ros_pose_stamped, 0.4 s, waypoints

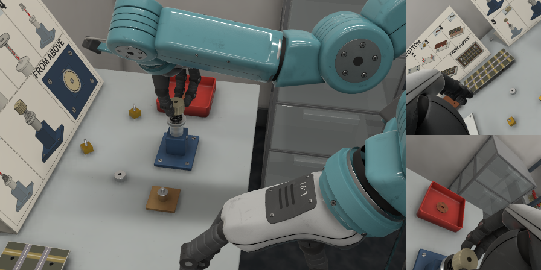R 509 -258 118, 0 0 -100, -48 -88 0, 22, tips 14 27 124, 25 64 126, 6 63 125. L 387 135 228, 0 0 -100, -100 0 0, 96, tips 15 12 123, 21 -106 124, 4 -106 125. Base. Camera 427 378 614, 4 -75 -66, -100 -7 1
right_pose: {position: {x: 0.5087, y: -0.2577, z: 0.1181}, orientation: {x: -0.969, y: 0.247, z: 0.000, w: 0.001}}
right_gripper: {position: 0.0217}
right_thumb: {thumb_x: 0.0144, thumb_y: 0.0269, thumb_z: 0.1241}
right_index: {index_x: 0.0248, index_y: 0.0639, index_z: 0.1259}
right_middle: {middle_x: 0.0057, middle_y: 0.0632, middle_z: 0.1247}
left_pose: {position: {x: 0.3867, y: 0.1353, z: 0.2278}, orientation: {x: -0.707, y: 0.707, z: 0.000, w: 0.000}}
left_gripper: {position: 0.0960}
left_thumb: {thumb_x: 0.0152, thumb_y: 0.0120, thumb_z: 0.1231}
left_index: {index_x: 0.0212, index_y: -0.1057, index_z: 0.1242}
left_middle: {middle_x: 0.0041, middle_y: -0.1062, middle_z: 0.1253}
base: {forward: 0.0000, left: 0.0000, turn_left: 0.000}

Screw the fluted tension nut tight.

right_pose: {position: {x: 0.5094, y: -0.2573, z: 0.1182}, orientation: {x: -0.968, y: 0.251, z: 0.001, w: -0.001}}
right_gripper: {position: 0.0071}
right_thumb: {thumb_x: 0.0193, thumb_y: 0.0417, thumb_z: 0.1204}
right_index: {index_x: 0.0223, index_y: 0.0526, index_z: 0.1223}
right_middle: {middle_x: 0.0063, middle_y: 0.0568, middle_z: 0.1222}
left_pose: {position: {x: 0.3868, y: 0.1353, z: 0.2279}, orientation: {x: -0.707, y: 0.707, z: 0.000, w: 0.000}}
base: {forward: 0.0001, left: 0.0001, turn_left: 0.000}
